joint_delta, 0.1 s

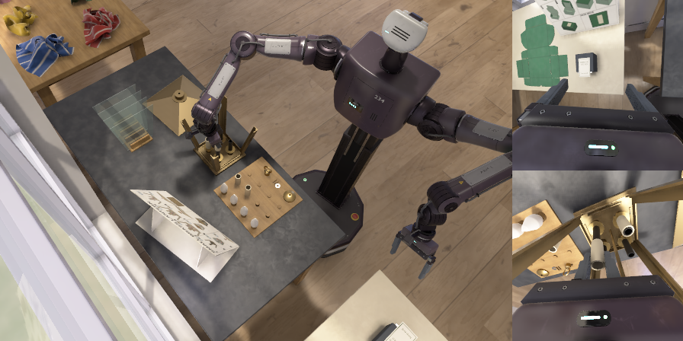R joints 88 60 -124 71 -67 19 -53, 419 -454 165, -23 11 -97, -43 -90 0, 24. L joints -2 120 -6 126 -54 -7 110, 450 424 398, 41 22 -88, -27 -90 -35, 110. Torso joints 944. Base. Camera 1126 221 1725, -40 -26 -88, -64 77 7

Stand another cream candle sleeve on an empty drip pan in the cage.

R492495501493507501501476 B500500500
